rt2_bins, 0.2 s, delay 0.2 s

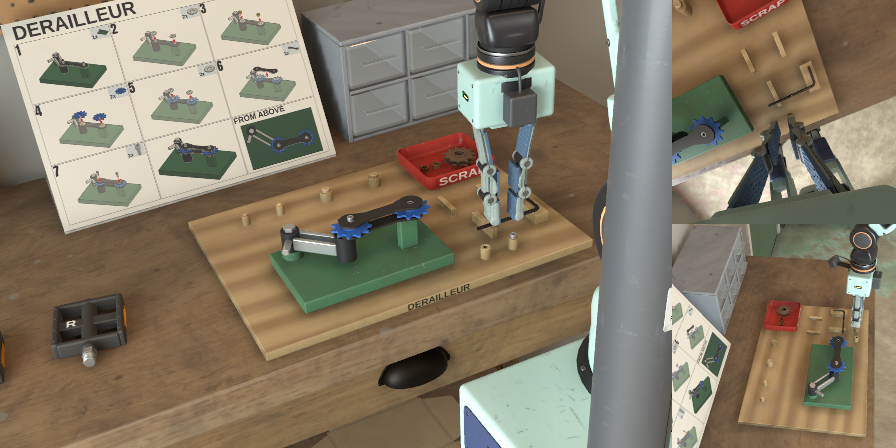R 392 -66 959, 0 1 -100, -16 -99 -1, 17. Base. Camera -425 452 1555, 79 -29 -53, -40 -91 -9

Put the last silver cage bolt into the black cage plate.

0 127 128 127 129 129 129 224 128 128 128
